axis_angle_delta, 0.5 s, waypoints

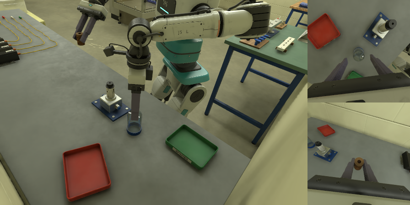R 563 17 1049, 54 47 -69, 66 -76 0, 32. L 427 448 973, 0 0 -100, -34 -94 0, 90. Base. Camera 589 918 1417, -33 -69 -64, -93 36 10

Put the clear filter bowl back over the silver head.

right position: 0.0 0.0 0.0; gripper: 2.8
left position: 0.0 -0.2 -8.4; rotation: 0.07 0.03 -1.00 0.1
base: 0.0 0.0 0.0
